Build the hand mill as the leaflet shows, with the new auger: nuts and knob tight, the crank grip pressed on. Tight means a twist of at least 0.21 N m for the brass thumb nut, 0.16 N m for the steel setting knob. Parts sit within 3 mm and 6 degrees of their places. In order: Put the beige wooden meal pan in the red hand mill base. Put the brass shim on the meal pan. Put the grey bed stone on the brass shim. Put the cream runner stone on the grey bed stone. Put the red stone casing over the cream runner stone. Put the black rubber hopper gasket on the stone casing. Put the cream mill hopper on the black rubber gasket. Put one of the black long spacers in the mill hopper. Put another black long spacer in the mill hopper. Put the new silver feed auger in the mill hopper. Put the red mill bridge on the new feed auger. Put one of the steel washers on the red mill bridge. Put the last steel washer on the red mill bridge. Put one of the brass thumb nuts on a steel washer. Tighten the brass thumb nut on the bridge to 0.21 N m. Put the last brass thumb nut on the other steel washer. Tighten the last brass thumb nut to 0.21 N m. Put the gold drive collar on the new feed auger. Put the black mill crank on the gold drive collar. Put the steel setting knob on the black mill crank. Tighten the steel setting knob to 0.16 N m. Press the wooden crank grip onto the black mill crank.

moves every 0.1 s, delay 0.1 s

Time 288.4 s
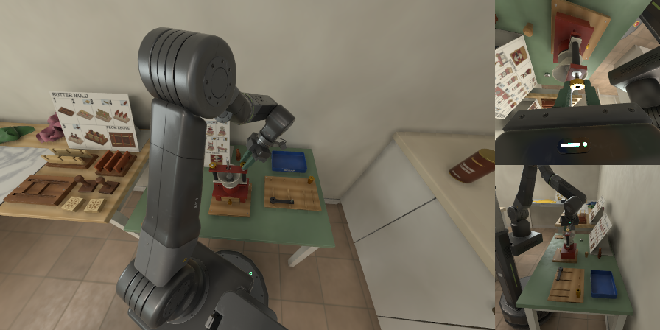C550 R496630358444581484528500404026e481524313 E439550

R499505499
R499505499
R499504499
R498503499
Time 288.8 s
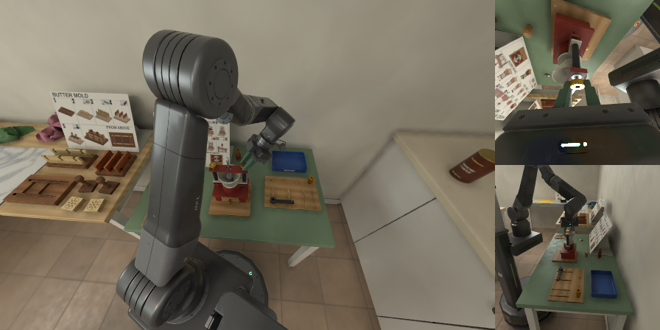C550 R496632358444581484528500404026e481525314 E439550

hold
R499499499
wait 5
R498499499500500500516
hold
hold
hold
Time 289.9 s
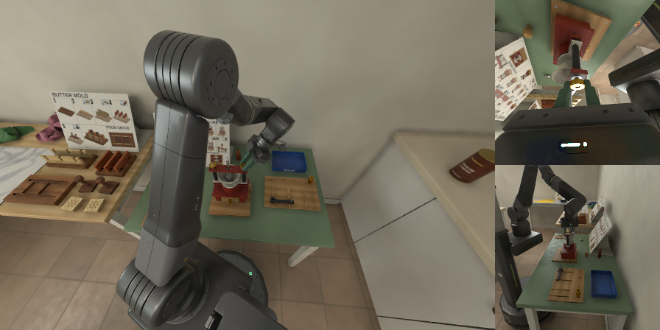C550 R496632358444581484528500404026e481525314 E439550

hold
hold
hold
R499500499502499497500
R500501499503497493500
